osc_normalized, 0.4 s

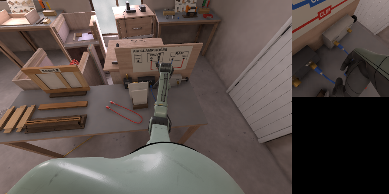R 669 244 888, -25 48 -84, 61 -59 -52, 15, tips 22 32 129, 23 80 131, 8 52 89, -13 48 80. Base. Head 28 53. Camera 95 35 1601, 53 28 -80, 47 -88 0

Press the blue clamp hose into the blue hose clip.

[-0.266, -0.304, 0.014, -0.300, -0.322, 0.768, 0.74, 0.000, 0.000, 0.000, 0.000, 0.000, 0.000, 0.000, 0.000, 0.000, 0.000, 0.000, 0.000, 0.000, 0.000, 0.000, 0.000, 0.000]
